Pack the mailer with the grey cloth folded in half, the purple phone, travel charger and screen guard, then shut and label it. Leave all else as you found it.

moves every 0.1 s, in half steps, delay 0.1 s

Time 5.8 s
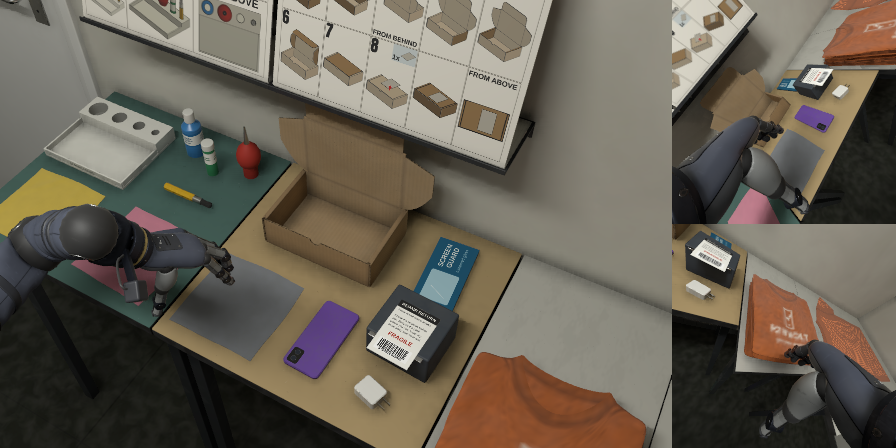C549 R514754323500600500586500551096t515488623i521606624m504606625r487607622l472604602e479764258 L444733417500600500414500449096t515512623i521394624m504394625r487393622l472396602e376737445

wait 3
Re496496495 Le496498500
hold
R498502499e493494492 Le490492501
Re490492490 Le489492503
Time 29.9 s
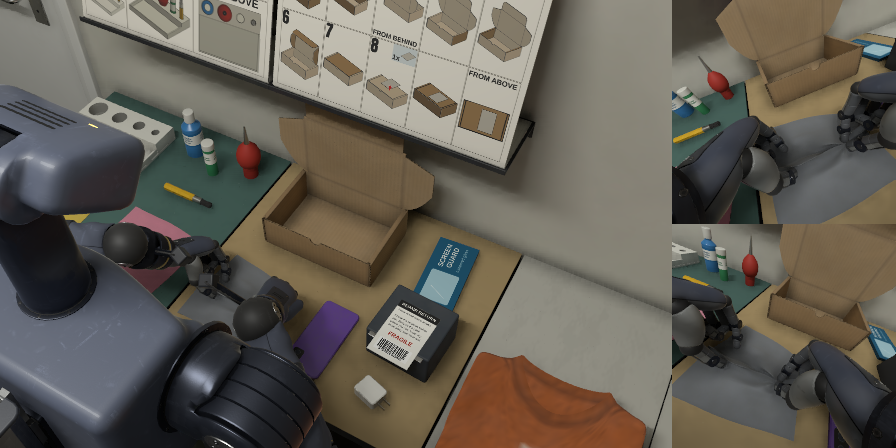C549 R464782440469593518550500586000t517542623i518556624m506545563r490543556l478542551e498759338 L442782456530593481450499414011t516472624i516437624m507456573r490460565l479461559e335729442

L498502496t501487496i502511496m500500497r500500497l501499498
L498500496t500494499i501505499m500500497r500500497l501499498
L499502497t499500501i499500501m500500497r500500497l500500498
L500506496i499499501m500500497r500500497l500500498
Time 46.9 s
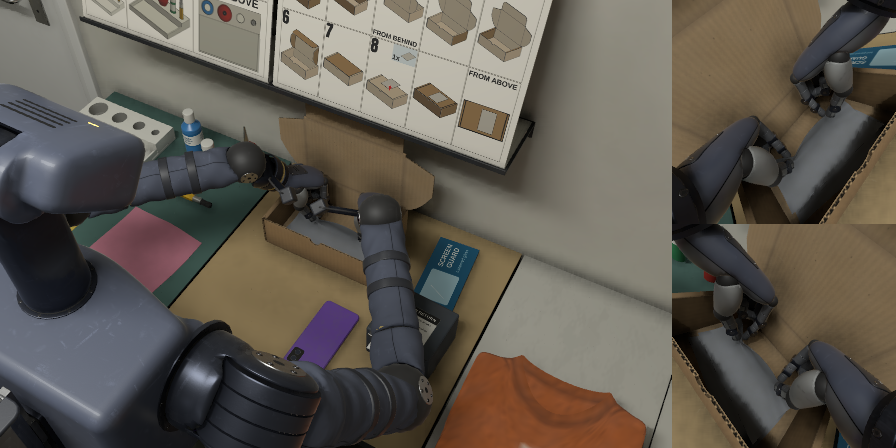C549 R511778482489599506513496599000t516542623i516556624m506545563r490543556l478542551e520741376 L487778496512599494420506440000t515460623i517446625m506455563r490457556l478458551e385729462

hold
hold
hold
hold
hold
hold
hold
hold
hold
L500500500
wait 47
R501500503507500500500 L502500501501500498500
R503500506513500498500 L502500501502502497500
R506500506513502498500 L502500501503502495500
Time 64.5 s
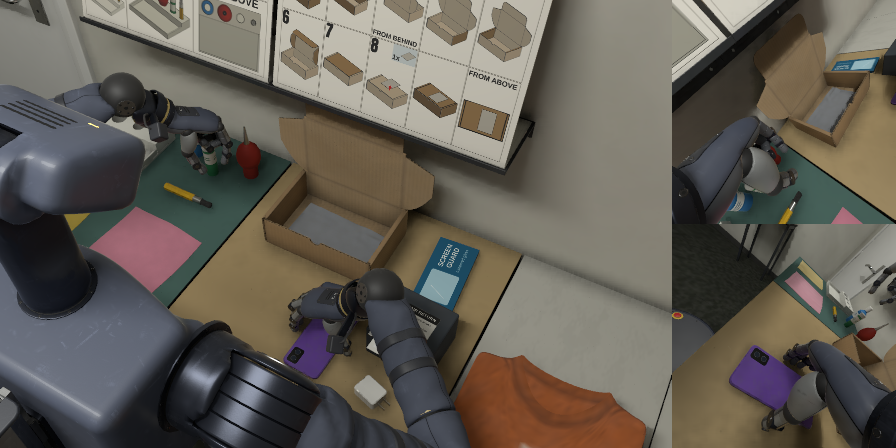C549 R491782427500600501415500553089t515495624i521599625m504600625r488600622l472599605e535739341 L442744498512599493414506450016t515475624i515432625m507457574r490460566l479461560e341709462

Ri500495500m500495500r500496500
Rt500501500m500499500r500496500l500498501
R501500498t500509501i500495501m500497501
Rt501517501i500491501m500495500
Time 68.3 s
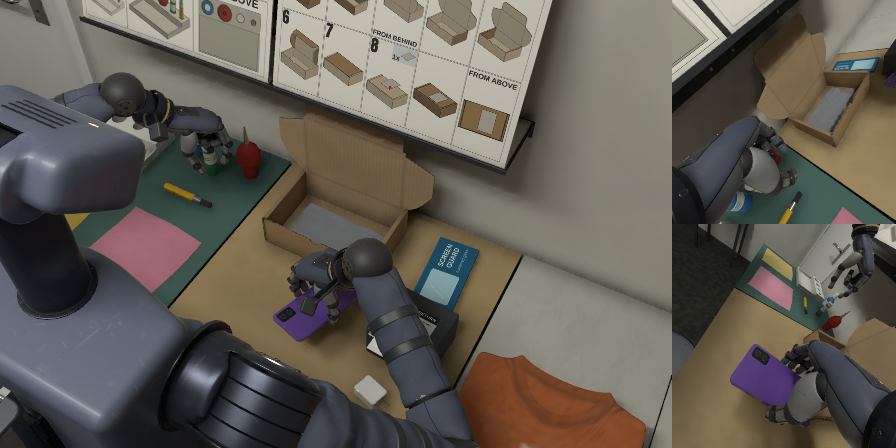C549 R489764433500600499433501574067t515507625i521589625m504590625r488587622l472587609e536738347 L442744498512599493414506450016t515475624i515432625m507457574r490460566l479461560e341709462

R496486523501528498500
R495488525501526498500
R497488526500526500500
R496488528500526500500
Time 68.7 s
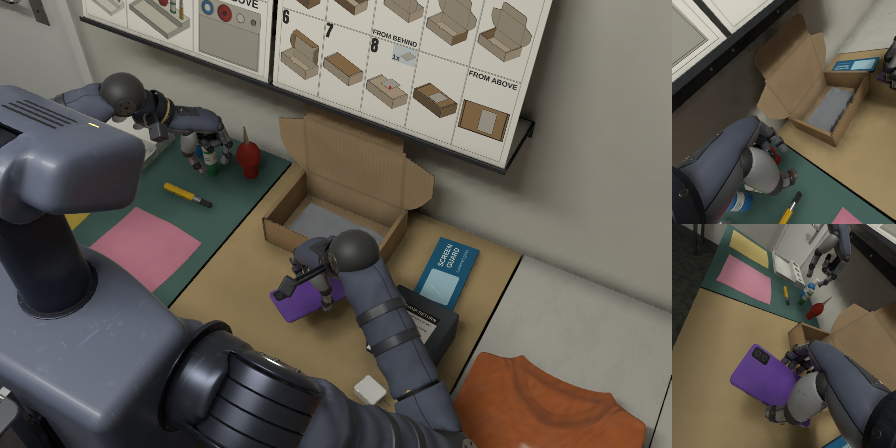C549 R489761439501600499450501587067t515507625i521589625m504590625r488587622l472587609e533740351 L442744498512599493414506450016t515475624i515432625m507457574r490460566l479461560e341709462

R497488529500526500500
R497490529500526500500
R499492530501526498500
R499492530501528498500
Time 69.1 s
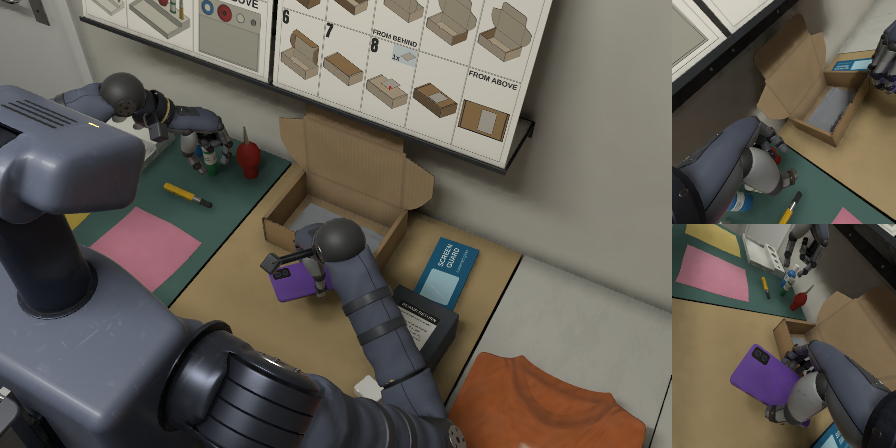C549 R488759445500600499469501595067t515507625i521589625m504590625r488587622l472587609e529742358 L442744498512599493414506450016t515475624i515432625m507457574r490460566l479461560e341709462

R498492531500528500500
R500494532502526501500
R502496533501526498500
R502498533501526498500
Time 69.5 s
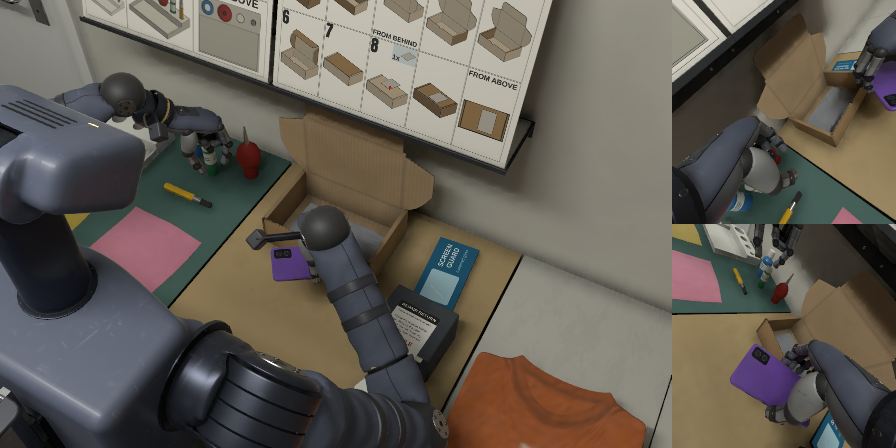C549 R488757452500600499490501599067t515507625i521589625m504590625r488587622l472587609e524744364 L442744498512599493414506450016t515475624i515432625m507457574r490460566l479461560e341709462

R502498536500526500500
R507498541500526500500
R509498544501526498500
R512500551501526498500t502521498i498485500m500494499r500498500
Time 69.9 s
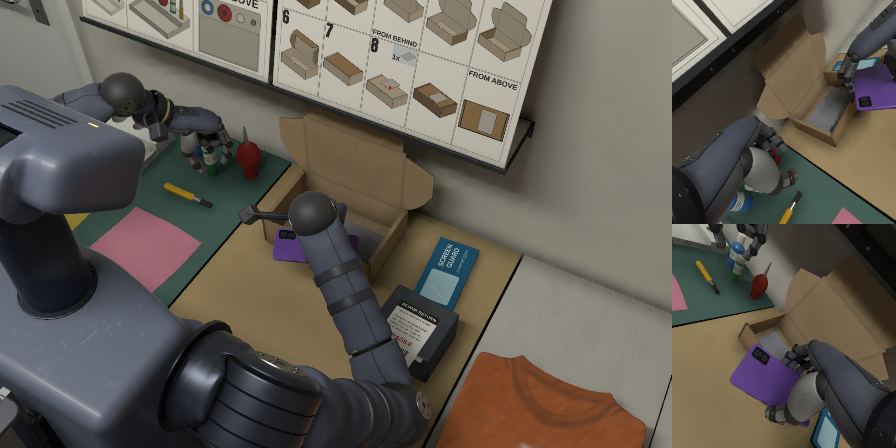C549 R489757460500600499510501599067t515507625i521589625m504590625r488587622l472587609e518744372 L442744498512599493414506450016t515475624i515432625m507457574r490460566l479461560e341709462

R515502557500528500500e494476547
R517502558500528500500e497472549
R517502558501526498500e483480546
R515504550503526499500e475486539
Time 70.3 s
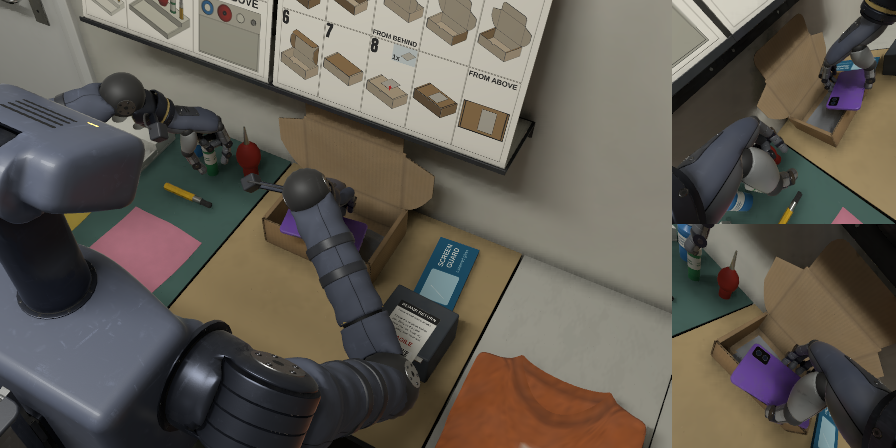C549 R492758473500600499531501595067t516507625i520589625m504589625r488586622l472587609e515740382 L442744498512599493414506450016t515475624i515432625m507457574r490460566l479461560e341709462

R513504542503526499500t500521498r500497500
R513506533501520498500
R512512523500512500500
R511522518r500498500
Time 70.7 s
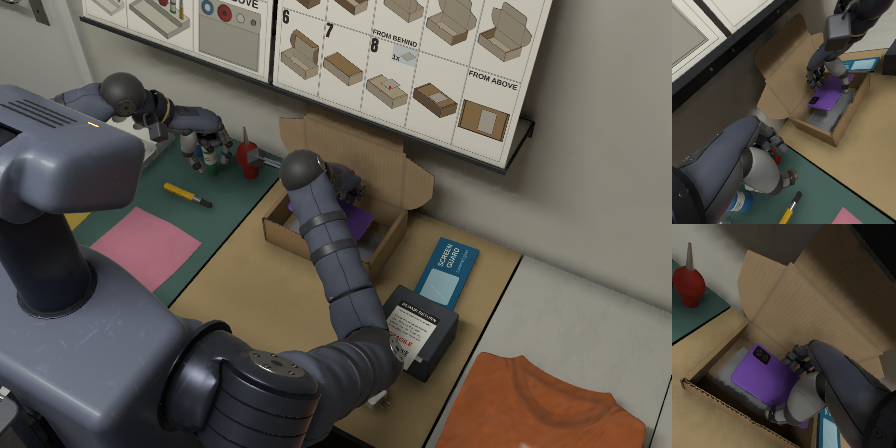C549 R495759483501600499548500588067t515507625i520589626m504589625r488584622l472587609e510737390 L442744498512599493414506450016t515475624i515432625m507457574r490460566l479461560e341709462

R508530514
R507532508
R502530504
R500530500
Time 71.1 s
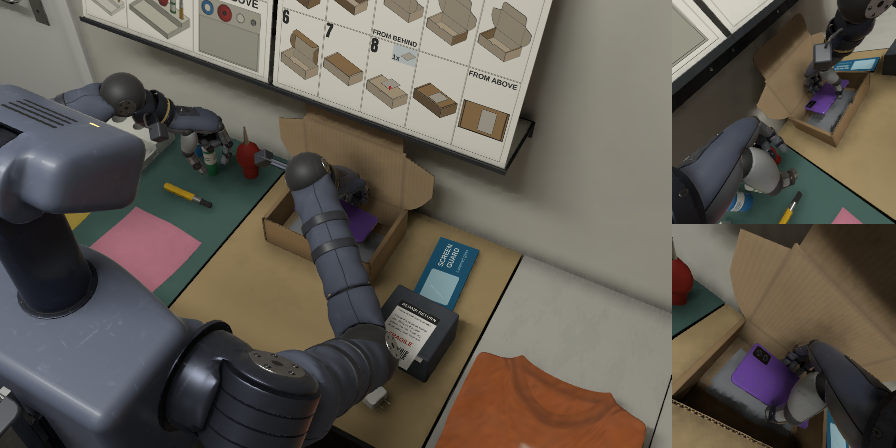C549 R497766486500600499550501587067t515507625i520589626m504589625r488583622l472587609e509737390 L442744498512599493414506450016t515475624i515432625m507457574r490460566l479461560e341709462

R498530499
R498528499
R500526500
R501522498
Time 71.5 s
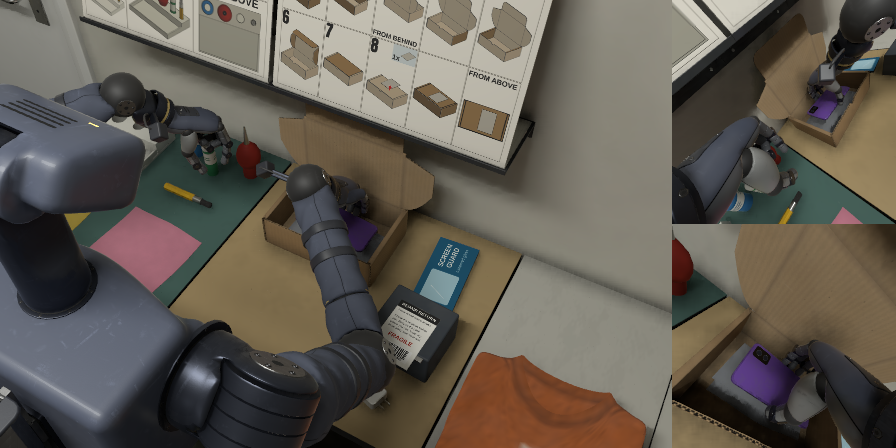C549 R497773486500600499550501587067t515507625i520589626m504589625r488583622l472587609e508739389 L442744498512599493414506450016t515475624i515432625m507457574r490460566l479461560e341709462

R501516498
hold
hold
Rt499521498i501485499
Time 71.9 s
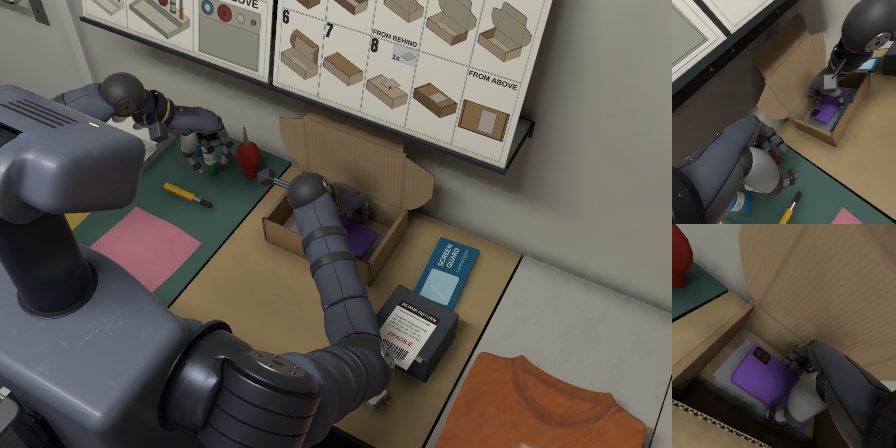C549 R497776486500600499550501587067t515507625i520589626m504589625r488583622l472587609e507740388 L442744498512599493414506450016t515475624i515432625m507457574r490460566l479461560e341709462

hold
hold
R500500500
R498504499
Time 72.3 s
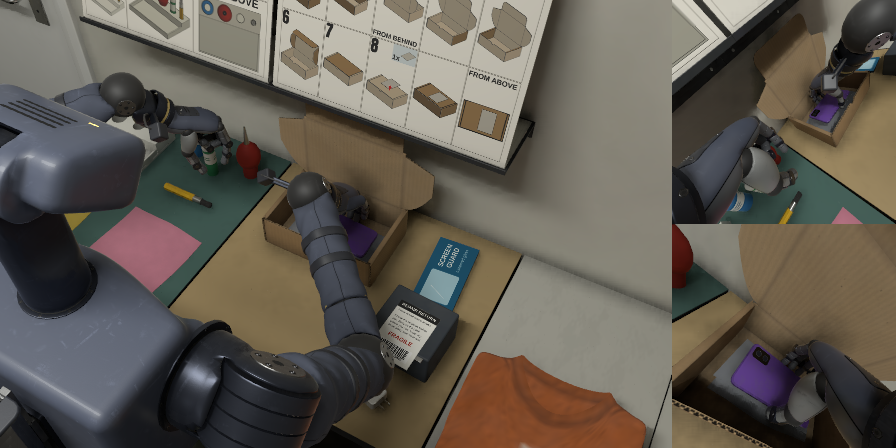C549 R497776486500600499550500587067t514507625i521588625m504589625r488584622l472587609e507740388 L442744498512599493414506450016t515475624i515432625m507457574r490460566l479461560e341709462

R498506499
R498504499
R500504500
R501504498
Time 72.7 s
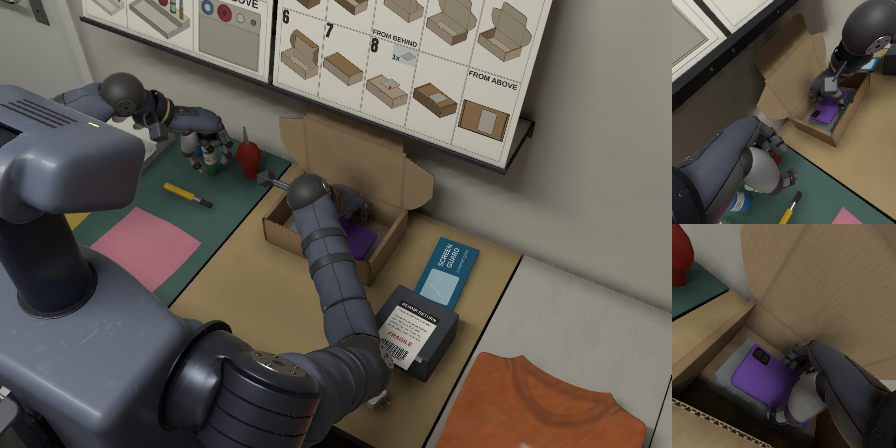C549 R497777486500600499550500587067t514507625i521588625m504589625r488584622l472587609e507740388 L442744498512599493414506450016t515475624i515432625m507457574r490460566l479461560e341709462

R501504498t502522498m500495499
R500504500
R498504499502502501500
R498504499
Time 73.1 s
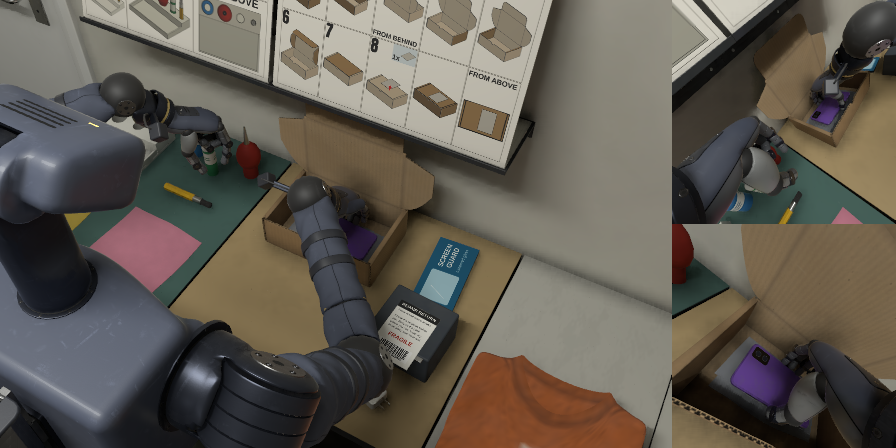C549 R497779486500600499550500587067t514507625i521588625m504589625r488584622l472587609e507741387 L442744498512599493414506450016t515475624i515432625m507457574r490460566l479461560e341709462

R500506500
R501506498
R501500498t502523497i500485499m500491500r500497499l500495500
hold
